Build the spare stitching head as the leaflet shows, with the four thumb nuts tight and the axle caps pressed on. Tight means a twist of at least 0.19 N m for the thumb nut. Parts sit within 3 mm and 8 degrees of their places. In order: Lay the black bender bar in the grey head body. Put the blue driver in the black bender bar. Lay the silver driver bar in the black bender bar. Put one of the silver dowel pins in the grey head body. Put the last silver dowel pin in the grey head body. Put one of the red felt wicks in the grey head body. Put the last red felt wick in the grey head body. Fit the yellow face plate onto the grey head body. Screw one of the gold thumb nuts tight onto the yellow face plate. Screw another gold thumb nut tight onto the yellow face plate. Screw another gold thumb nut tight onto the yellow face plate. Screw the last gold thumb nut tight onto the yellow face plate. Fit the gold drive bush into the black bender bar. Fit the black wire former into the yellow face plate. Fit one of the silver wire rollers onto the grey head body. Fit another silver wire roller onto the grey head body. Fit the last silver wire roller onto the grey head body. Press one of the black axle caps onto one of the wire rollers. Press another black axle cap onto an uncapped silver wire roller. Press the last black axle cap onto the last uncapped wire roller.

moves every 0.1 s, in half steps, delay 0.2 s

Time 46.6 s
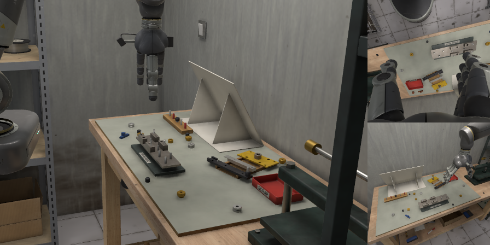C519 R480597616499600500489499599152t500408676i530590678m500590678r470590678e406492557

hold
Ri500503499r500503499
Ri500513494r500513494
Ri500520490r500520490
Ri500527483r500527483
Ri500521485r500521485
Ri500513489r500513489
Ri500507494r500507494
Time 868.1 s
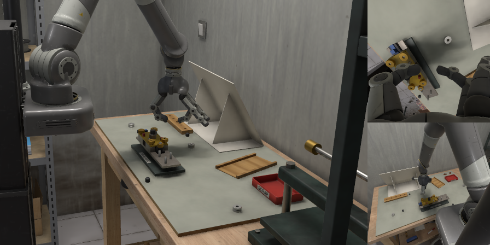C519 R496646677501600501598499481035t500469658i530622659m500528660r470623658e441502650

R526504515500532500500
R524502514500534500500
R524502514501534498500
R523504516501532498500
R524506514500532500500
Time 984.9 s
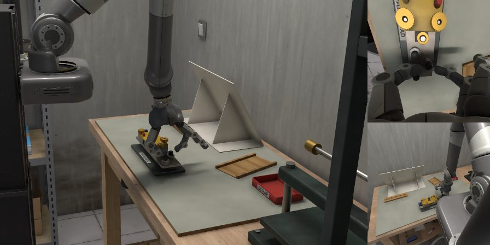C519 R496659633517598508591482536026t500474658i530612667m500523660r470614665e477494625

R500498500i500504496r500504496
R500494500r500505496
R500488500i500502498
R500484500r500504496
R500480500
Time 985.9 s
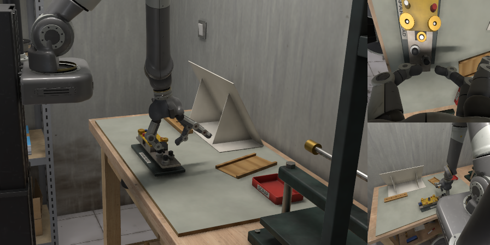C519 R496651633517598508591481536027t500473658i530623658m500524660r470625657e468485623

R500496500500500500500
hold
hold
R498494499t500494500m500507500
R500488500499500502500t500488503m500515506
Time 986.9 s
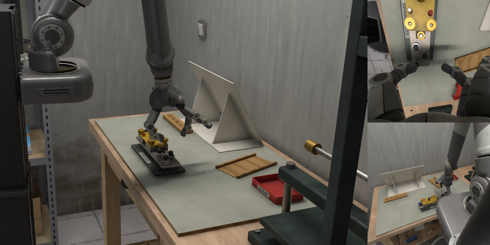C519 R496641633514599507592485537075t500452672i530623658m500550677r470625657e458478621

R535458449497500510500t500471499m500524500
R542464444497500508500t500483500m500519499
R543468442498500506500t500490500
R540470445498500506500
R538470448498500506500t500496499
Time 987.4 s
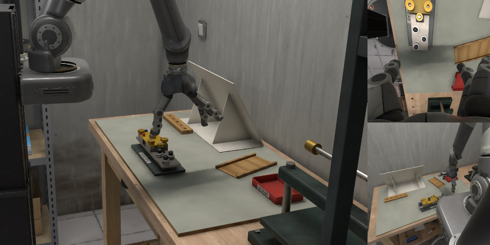C519 R505629620506600504593493537152t500412676i530623658m500589678r470625657e453474612

R532476456496500505500
R524484466498500503500
R517490478
R511492486499500502500
hold
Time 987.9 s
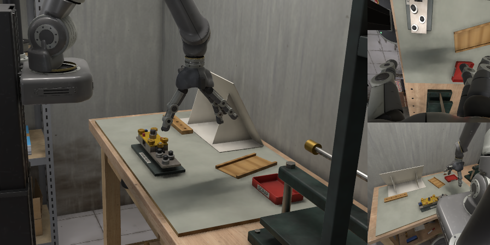C519 R514623609501600502593498538152t500408676i530623658m500591678r470625657e453474608

hold
hold
hold
hold
hold
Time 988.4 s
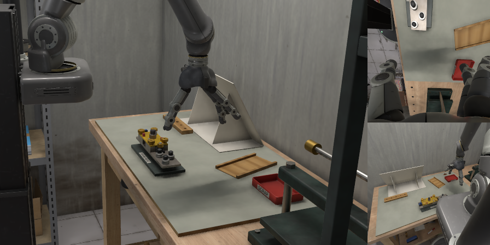C519 R515622607501600502593499538152t500407675i530623658m500591678r470625657e454474608

R500500500
hold
hold
hold
hold
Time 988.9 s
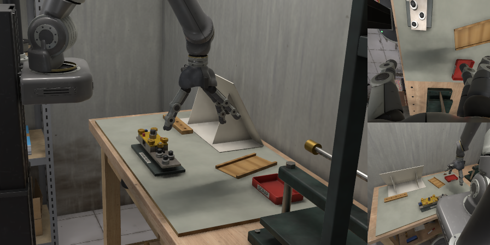C519 R515622607501600502593499538152t500407675i530623658m500591678r470625657e454474608

hold
hold
hold
hold
hold
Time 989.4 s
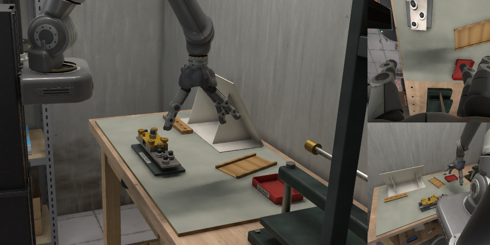C519 R515622607501600502593499538152t500407675i530623658m500591678r470625657e454474608

done
